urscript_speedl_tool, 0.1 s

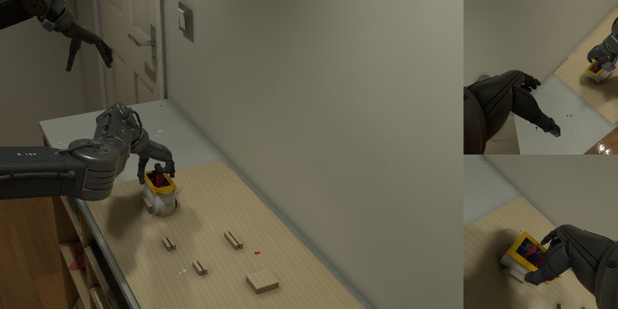R -176 811 1380, -1 100 0, 90 1 43, 44, tips 12 1 104, 13 78 105, 5 38 68, -8 33 55, -18 33 49. L -353 583 1540, 0 100 0, -95 0 -31, 81, tips 13 10 103, 18 -89 104, 3 -90 105, -11 -90 102, -24 -88 86. Base. Camera 1767, 0 48 88, 100 -1 0

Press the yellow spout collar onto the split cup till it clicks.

speedl(in_tool([-0.001, -0.006, 0.001, 0.00, 0.00, 0.00]), a=5) # right
rq_move(121) # right
set_thumb([0.000, 0.020, 0.000]) # right
set_index([-0.001, -0.018, 0.001]) # right
set_middle([0.000, 0.001, -0.011]) # right
set_ring([0.000, 0.000, 0.000]) # right
set_little([0.000, 0.000, 0.000]) # right
speedl(in_tool([0.000, 0.000, 0.000, 0.00, 0.00, 0.00]), a=5) # left
rq_move(0) # left
set_thumb([0.000, 0.000, 0.000]) # left
set_index([0.000, 0.000, 0.000]) # left
set_middle([0.000, 0.000, 0.000]) # left
set_ring([0.000, 0.000, 0.000]) # left
set_little([0.000, 0.000, 0.000]) # left
set_base([0.000, 0.000, 0.00])
